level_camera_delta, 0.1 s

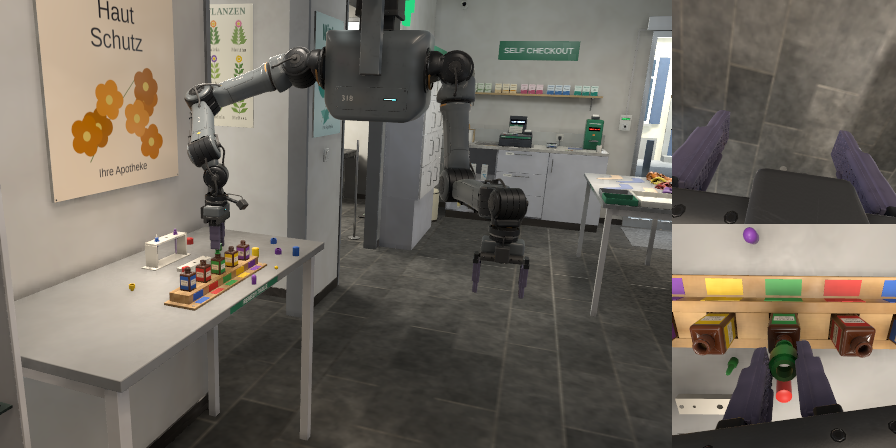R -345 466 1589, 0 100 0, -15 0 -99, 24. L 400 447 1217, 0 100 0, -96 0 29, 94. Base. Camera 1473, 1 24 97, 100 -3 0

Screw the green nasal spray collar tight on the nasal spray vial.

R500505501500500500476 L500500500 B500500500
